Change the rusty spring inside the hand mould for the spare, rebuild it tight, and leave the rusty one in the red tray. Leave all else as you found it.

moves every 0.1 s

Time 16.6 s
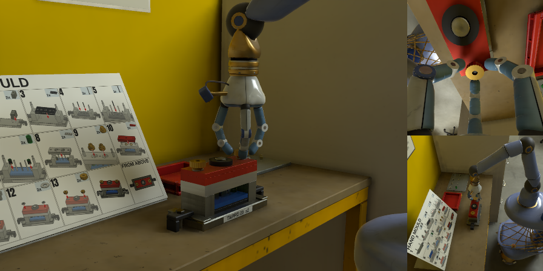C510 R524547472500600501506499600035t500474646i522512646m478513646e591451441

R500500500500557501500
R500500500500557501500
R500499500499558501500
R500500500499558501500
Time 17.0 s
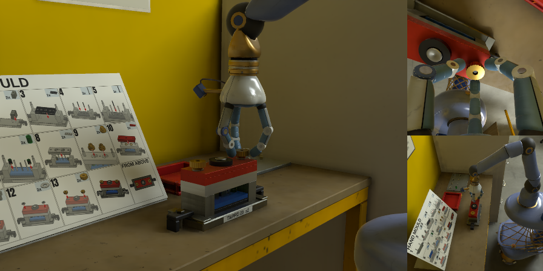C510 R524547473500600500581500559035t500474646i522512646m478513646e590451439

R500500500500557500500
R500500500500557500500
R500500500500554500500
R500500499500534500500
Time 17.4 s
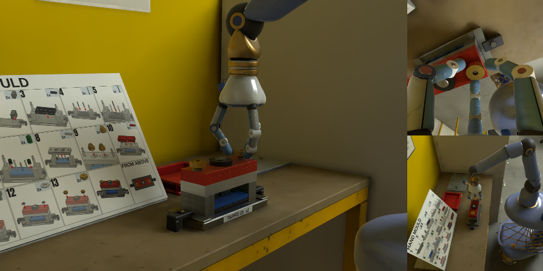C510 R524547473501600500598500482035t500474646i522512646m478513646e589451437

hold
hold
hold
R501500501500500500500
Rt500502500i498499500m502499500
